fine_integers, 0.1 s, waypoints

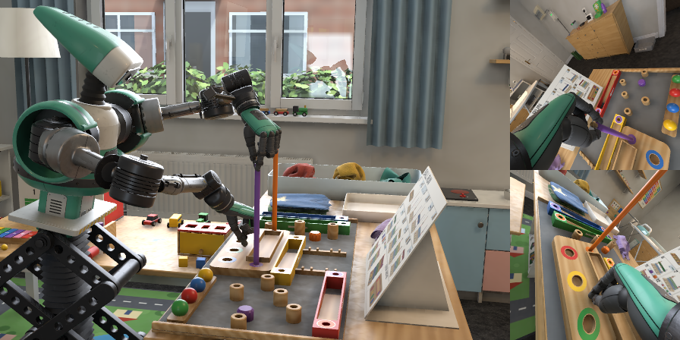R 465 44 43, 11 10 -99, 70 70 14, 0, tips 8 46 123, 18 48 125, 7 43 74, -10 41 66, -22 39 60. L 523 -97 286, -1 0 -100, -77 64 1, 0, tips 9 -36 125, 23 -55 126, 6 -45 69, -10 -42 62, -22 -40 56. Base. Camera 731 -1541 549, -14 97 -19, 99 15 1
46548,4442,4272,11700,28419,2018,0,782,4619,12254,1762,4807,12466,661,4329,7381,-983,4053,6560,-2154,3886,5966,52307,-9685,28560,13255,-28436,-65,0,920,-3585,12476,2325,-5455,12610,640,-4459,6949,-983,-4167,6210,-2161,-4030,5646,0,0,0

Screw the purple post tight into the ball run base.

46511,4368,3796,11740,28443,1960,0,1491,4239,12452,1703,5064,12521,662,4334,7327,-983,4053,6566,-2142,3887,5978,52428,-9689,28455,13246,-28431,-73,0,1311,-5084,12081,2075,-4164,12110,635,-4457,6868,-984,-4165,6210,-2143,-4032,5659,39,5,2
